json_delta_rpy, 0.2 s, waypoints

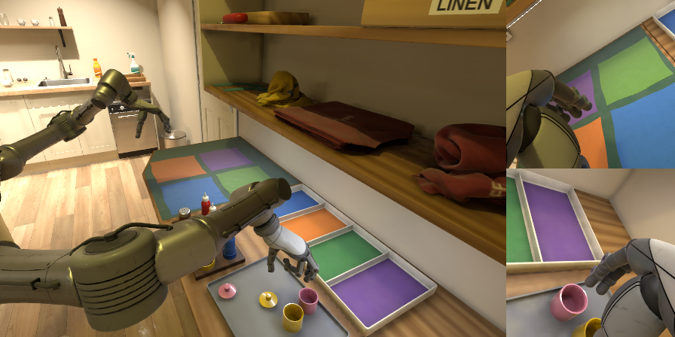R 689 -497 128, -1 0 -100, 57 -82 -1, 77, tips 11 4 134, 26 97 136, 7 97 135, -11 44 71. L 637 243 302, 0 0 -100, -100 0 0, 104, tips 9 10 133, 25 -112 135, 7 -113 135, -11 -113 131. Base. Camera 280 -839 699, 56 69 -46, 78 -62 2

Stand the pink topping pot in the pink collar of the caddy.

{"right": {"position": {"x": 25.1, "y": -37.6, "z": -12.9}, "rotation": {"roll": -0.3, "pitch": -0.7, "yaw": 0.0}, "thumb": {"thumb_x": 0.2, "thumb_y": 0.1, "thumb_z": 0.0}, "index": {"index_x": 0.0, "index_y": 0.2, "index_z": 0.0}, "middle": {"middle_x": 0.0, "middle_y": -0.2, "middle_z": 0.0}, "ring": {"ring_x": 0.0, "ring_y": 0.0, "ring_z": -0.3}}, "left": {"position": {"x": 0.1, "y": 0.1, "z": 0.1}, "rotation": {"roll": -0.1, "pitch": 0.1, "yaw": 0.0}}}
